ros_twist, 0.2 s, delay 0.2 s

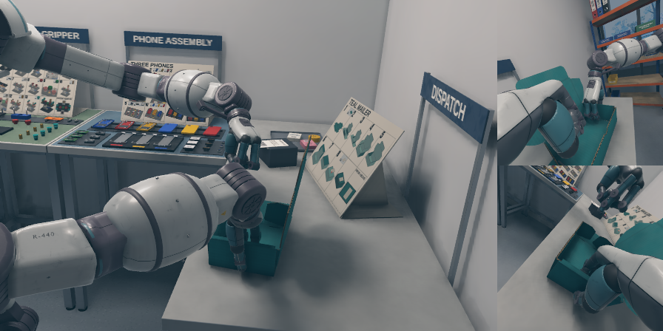R 727 -104 878, 5 -2 -100, 25 97 0, 16, tips 22 42 151, 30 78 154, 6 79 153. L 710 75 1007, -9 -43 -90, -52 79 -33, 0, tips 29 -54 100, 26 -59 153, 8 -54 93. Base. Camera 705 -994 1447, 2 93 -36, 100 -1 4

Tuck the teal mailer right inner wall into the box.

right_twist: {linear: {x: 0.000, y: 0.000, z: 0.000}, angular: {x: 0.00, y: 0.00, z: 0.00}}
right_gripper: {position: 0.001}
right_thumb: {thumb_x: 0.000, thumb_y: 0.000, thumb_z: 0.000}
right_index: {index_x: 0.000, index_y: 0.000, index_z: 0.000}
right_middle: {middle_x: 0.000, middle_y: 0.000, middle_z: 0.000}
left_twist: {linear: {x: 0.047, y: 0.087, z: -0.018}, angular: {x: -0.26, y: 0.56, z: 0.37}}
left_gripper: {position: 0.000}
left_thumb: {thumb_x: 0.000, thumb_y: 0.000, thumb_z: 0.000}
left_index: {index_x: 0.000, index_y: 0.000, index_z: 0.000}
left_middle: {middle_x: 0.000, middle_y: 0.000, middle_z: 0.000}
cmd_vel: {linear: {x: 0.000, y: 0.000}, angular: {z: 0.00}}
